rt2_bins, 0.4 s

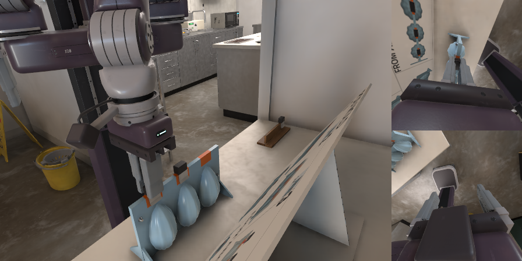R 331 -248 285, 0 0 -100, 0 -100 0, 94. L 477 -41 140, 0 -1 -100, -93 -37 0, 13. Base. Camera 801 -109 388, -81 40 -44, 47 88 -7

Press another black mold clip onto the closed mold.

0 128 128 128 128 128 128 0 129 128 135 128 128 128 255 128 128 128
